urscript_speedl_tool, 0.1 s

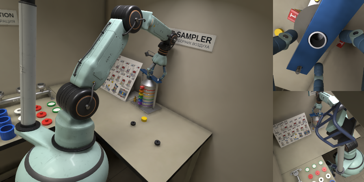R 146 357 984, -21 98 6, 76 12 64, 74, tips 0 -45 147, 39 23 147, -39 23 146. Base. Camera 586, 4 43 90, 99 -10 0

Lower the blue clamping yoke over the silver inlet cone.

speedl(in_tool([-0.004, -0.001, -0.003, 0.00, 0.00, 0.00]), a=5)
rq_move(126)
set_thumb([0.000, 0.038, 0.000])
set_index([-0.026, -0.015, 0.000])
set_middle([0.024, -0.015, 0.000])
set_base([0.000, 0.000, 0.00])
